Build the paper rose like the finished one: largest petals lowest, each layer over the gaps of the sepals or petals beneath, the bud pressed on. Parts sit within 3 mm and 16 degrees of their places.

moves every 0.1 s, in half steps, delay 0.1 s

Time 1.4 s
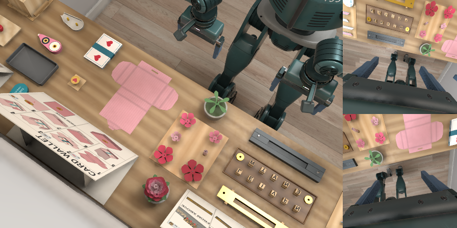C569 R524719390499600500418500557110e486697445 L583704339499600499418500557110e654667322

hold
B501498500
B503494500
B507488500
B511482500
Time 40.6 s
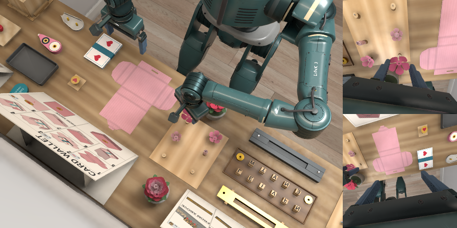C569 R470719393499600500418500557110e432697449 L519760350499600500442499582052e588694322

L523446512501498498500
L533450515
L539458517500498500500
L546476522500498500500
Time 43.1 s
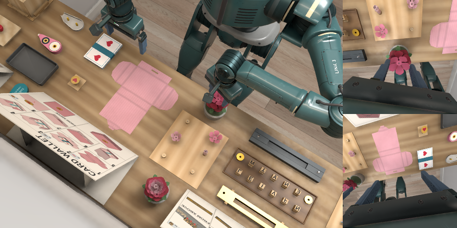C569 R470719393499600500418500557110e432697449 L542751361499600499439500579052e605689321

L498508499
L498508499
hold
hold
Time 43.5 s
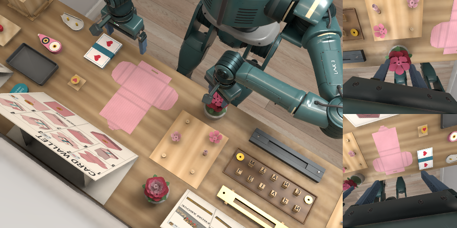C569 R470719393499600500418500557110e432697449 L542752361499600499439500580052e605690321

L500500500
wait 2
L500502500
hold
L500504500
L500506500
L501508498e502496501
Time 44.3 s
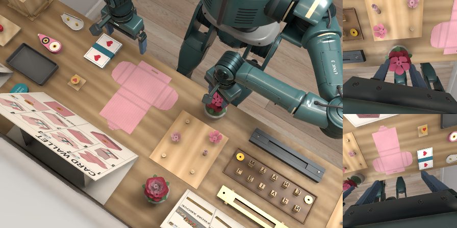C569 R470719393499600500418500557110e432697449 L542753361499600499439500580052e605690321

L501508498
L500506500
L500504500
L500506500
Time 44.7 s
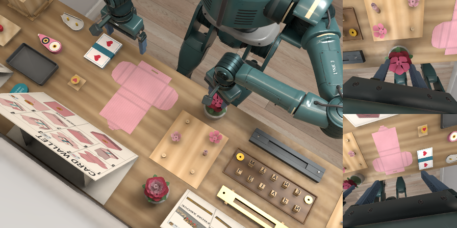C569 R470719393499600500418500557110e432698449 L542754361499600499439500580052e605690321

hold
hold
hold
L500502500
L502504501500500500514
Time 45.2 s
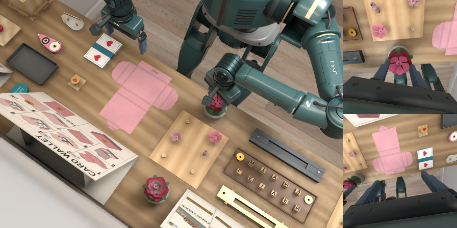C569 R470719393499600500418500557110e432698449 L542755361499600499439500580052e605690321

L502502501500500500507
hold
L500500500
hold
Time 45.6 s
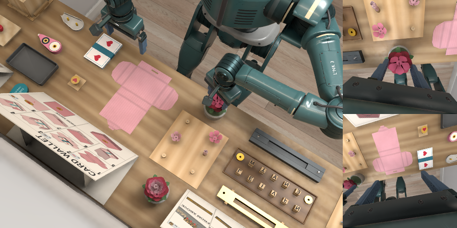C569 R470719393499600500418500557110e432698449 L542755361499600499439500579059e605691321

hold
L500496500
L500492500
L498484499
L499478497
L499474485500504500500
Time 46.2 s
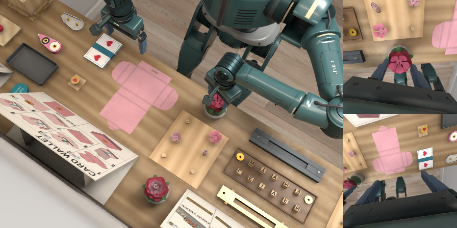C569 R470719393499600500418500557110e432698449 L542754361499600499439500580059e605690321

L499476472500508500500
L499486464500512500500
L499496458500516500500
L498504451500522500500
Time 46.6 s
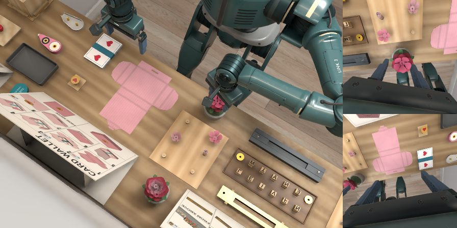C569 R470719393499600500418500557110e432698449 L542749356499600499444500583059e608688321

L497508446500526500500
L497510446500524500500
L498512449500522500497
L499524453500520500496
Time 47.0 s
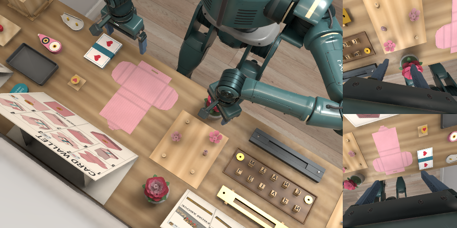C569 R470719393499600500418500557110e432698449 L542750345499600500458500591059e613690321

L499536458500518500509e506510500
L499542466500512500500
L498542474498508499500
L501544485
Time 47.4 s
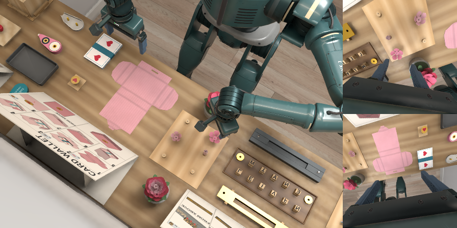C569 R470719393499600499418500557110e432697449 L542757336499600500470499595057e614692321

L501538492
L502532494499500502500
L501526496
L501520496
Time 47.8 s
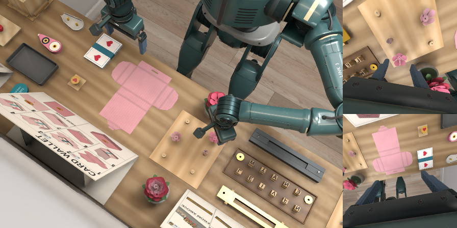C569 R470719393499600500418500557110e432697449 L542765334499600500472500596057e614696321

L501512498
L500506500
hold
hold
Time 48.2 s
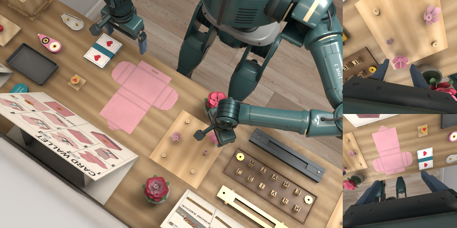C569 R470719393499600500418500557110e432697449 L542768333499600500471500596057e614697321

hold
L498502499500500500497
L499506497500500500509
L499510497500500500497
L498514499
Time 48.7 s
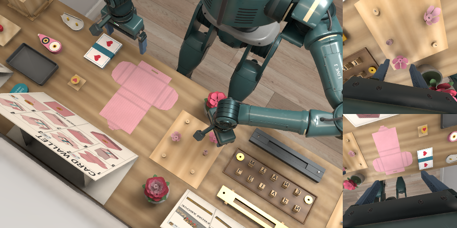C569 R470719393499600500418500557110e432697449 L542768333499600500471500596056e614698321

L498516499
L500516500500500500497
L500512500
L500508500
